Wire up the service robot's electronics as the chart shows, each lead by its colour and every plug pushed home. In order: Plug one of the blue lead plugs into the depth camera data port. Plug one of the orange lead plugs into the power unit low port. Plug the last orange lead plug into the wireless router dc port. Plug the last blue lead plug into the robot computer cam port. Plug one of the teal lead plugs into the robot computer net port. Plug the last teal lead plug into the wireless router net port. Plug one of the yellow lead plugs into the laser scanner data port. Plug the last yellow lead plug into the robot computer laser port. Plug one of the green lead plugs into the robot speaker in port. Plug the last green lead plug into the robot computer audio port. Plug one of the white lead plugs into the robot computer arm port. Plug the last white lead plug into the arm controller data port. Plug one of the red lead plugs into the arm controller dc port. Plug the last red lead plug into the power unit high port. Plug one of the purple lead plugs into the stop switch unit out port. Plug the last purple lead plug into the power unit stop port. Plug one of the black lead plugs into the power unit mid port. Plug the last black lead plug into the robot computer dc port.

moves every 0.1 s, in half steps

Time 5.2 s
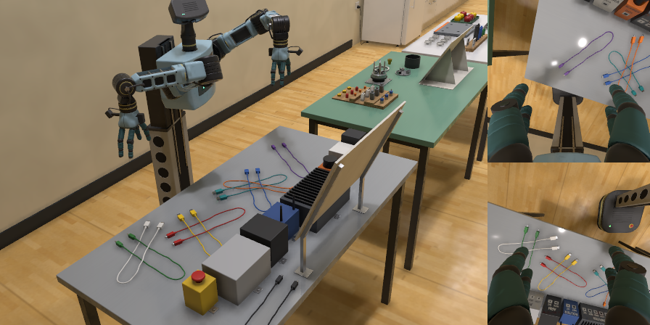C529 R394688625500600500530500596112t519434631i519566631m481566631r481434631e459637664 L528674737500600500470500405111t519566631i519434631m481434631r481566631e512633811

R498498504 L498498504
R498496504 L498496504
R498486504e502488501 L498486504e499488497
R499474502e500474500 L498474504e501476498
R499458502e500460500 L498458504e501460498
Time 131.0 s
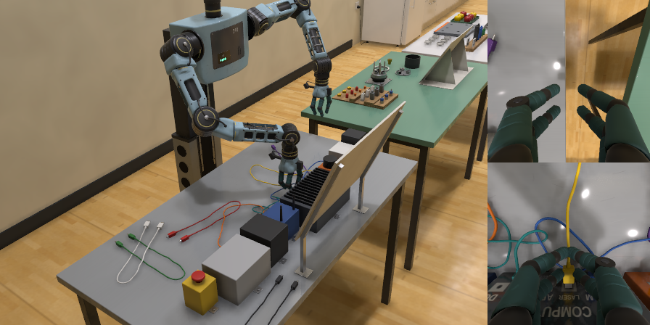C529 R529749642500600500559500580000t519494630i519504631m481513630r481486630e455675638 L575730772500600500560500580024t519520631i519480631m481479631r481521631e552618818

R509498491
hold
R505500494
hold
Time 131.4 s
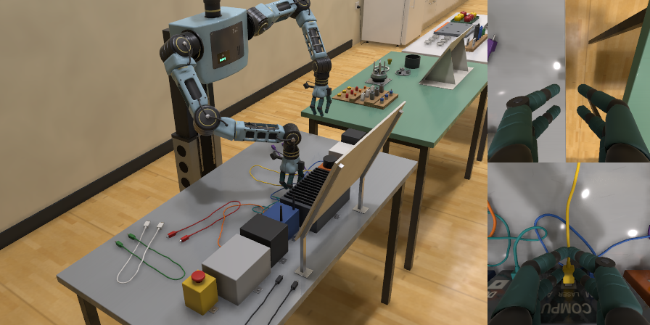C529 R530749641500600500559500580000t519494630i519504631m481513630r481486630e456675639 L575730772500600500560500580024t519520631i519480631m481479631r481521631e552618818

hold
hold
R503498495
R506498492
R512498488
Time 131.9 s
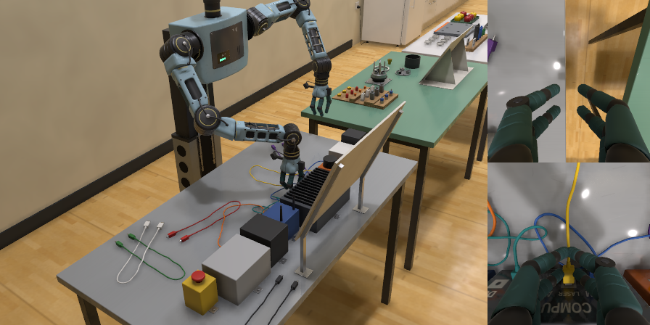C529 R531749641500600500559500580000t519494630i519504631m481513630r481486630e457675639 L575730773500600500560500580024t519520631i519480631m481479631r481521631e552618818

R516500485
R516500485
hold
R500500496
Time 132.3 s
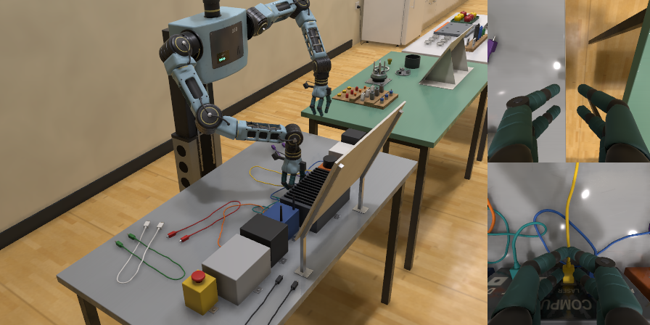C529 R532749640499600500559500580000t519494630i519504631m481513630r481486630e459674639 L575730773500600500560500580024t519520631i519480631m481479631r481521631e552618818

R493500501
R492500503
hold
hold
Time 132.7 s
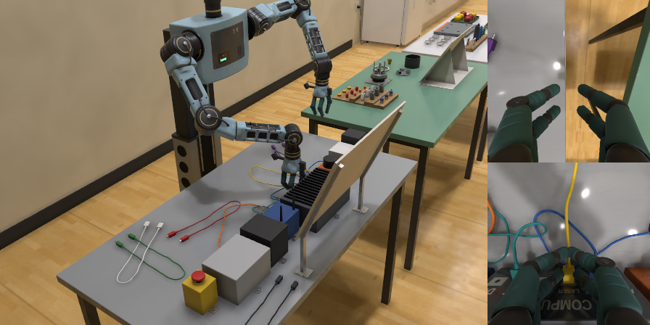C529 R532749640500600500560500580000t519494630i519504631m481513630r481486630e457675639 L575731772500600500560500580024t519520631i519480631m481479631r481521631e552618818

hold
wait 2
Rt500526483i500464469m500461472r500538473
R496500500t500511493i500482487m500477488r500523488
R496500498t500492500i500508499m500500499r500501499
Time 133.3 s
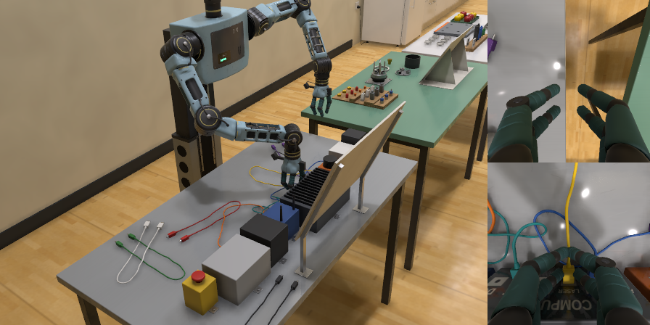C529 R532749640500600500560500580000t519493630i519504630m481514631r481486630e457675639 L575730772500600500560500580024t519520631i519480631m481479631r481521631e552618818

R498500499t500485501i500518501m500508501r500493501
R498498499t500483501i500520501m500509500r500492501
R498492499t500489501i500517501m500508500r500492501
R491470500500502500500t500497500i500506500m500504500r500496500
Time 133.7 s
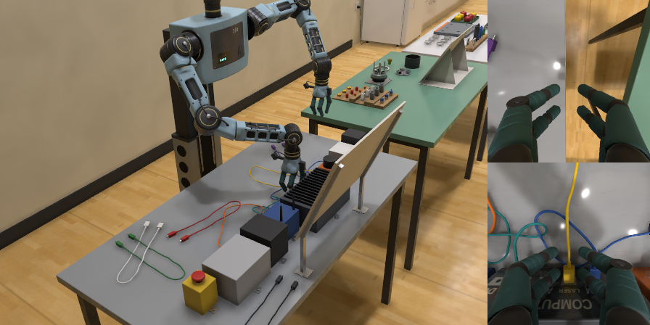C529 R531748640500600500560500580029t519477631i519523631m481522631r481478631e457674639 L575730772500600500560500580024t519520631i519480631m481479631r481521631e552618818

R478448500500510500500r500499500
R440448487500534500500i500498500m500499500
R402460468500560500500t500503500i500496500m500497500r500503500
R370478451502582501500t500506498i500490497m500490497r500511497
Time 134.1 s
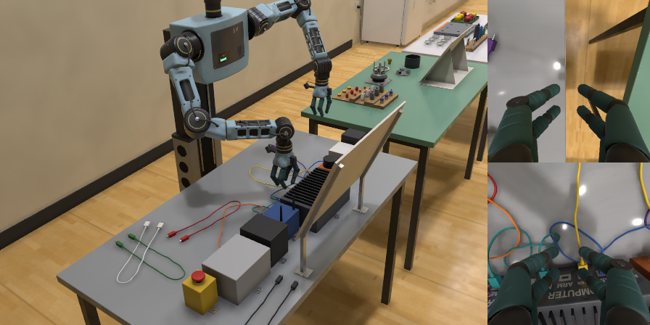C529 R522740638501600500575500566025t519479631i519521631m481521631r481479631e448675634 L575731772500600500560500580024t519520631i519480631m481479631r481521631e552618818

R356492444502592501500t500502500i500498500m500498500r500502500
R349500441502598501500t500508497i500488496m500488496r500512496
R349504441499598502500t500498501i500503501m500503501r500497501
R350504439499600502500t500498501
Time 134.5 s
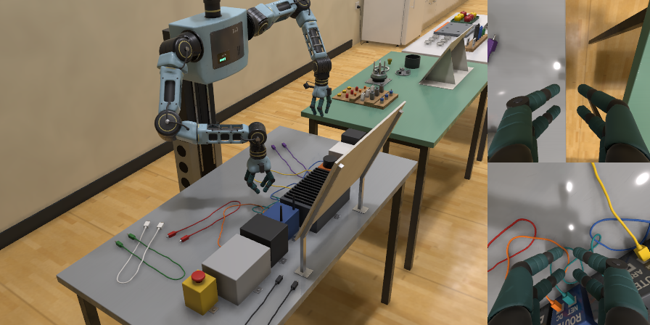C529 R501740629501600500597499524013t519485629i519514629m481514629r481487629e424674631 L575730772500600500560500580024t519520631i519480631m481479631r481521631e552618818

R350504439499600502500i500506502m500506502
R349504441502600501500
R350502439502598501500i500501501
R350502439499598502500
